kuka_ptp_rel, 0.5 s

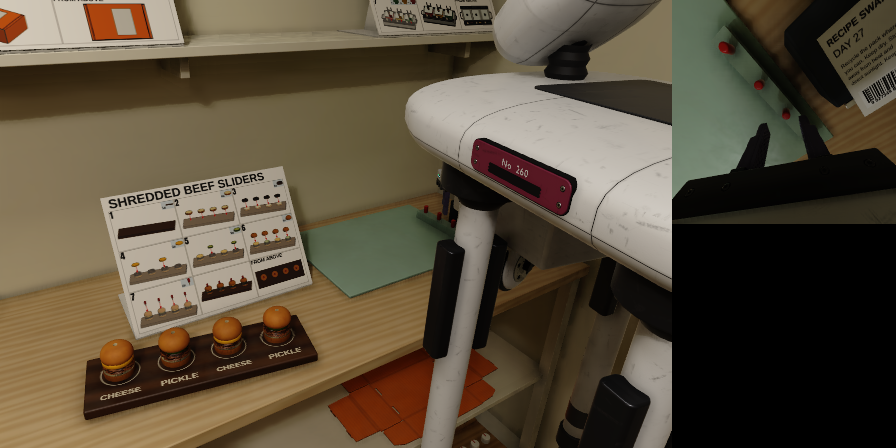R joints 69 96 -90 83 -84 90 -151, 758 -274 88, 0 0 -100, -26 -96 0, 41. Torso joints 649. Base. Camera -354 518 673, 84 -32 -43, -35 -94 2

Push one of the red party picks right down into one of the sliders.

PTP_REL {A1 -0.11, A2 -0.12, A3 -0.14, A4 -0.23, A5 -0.04, A6 -0.09, A7 -0.17}
GRIP(50.5)
